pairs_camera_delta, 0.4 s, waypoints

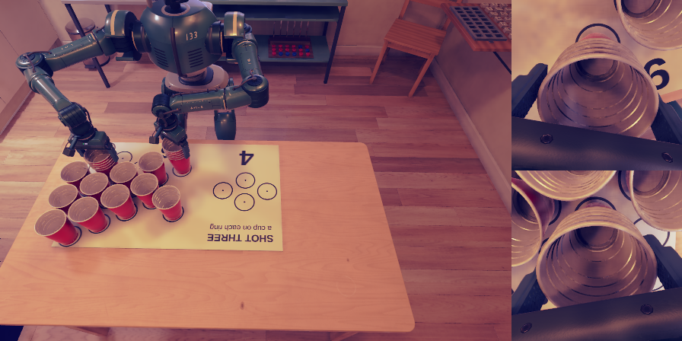R -566 -46 1063, -1 58 81, -100 -2 0, 94. L -299 -84 1093, -1 58 81, -81 -48 33, 100. Base. Camera 975, 1 -58 -81

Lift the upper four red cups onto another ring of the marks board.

R: position x=+0 y=+0 z=+0 grip=-3 | L: position x=+0 y=+0 z=+0 grip=-4 | base forward=+0 left=+0 turn_left=+0.0
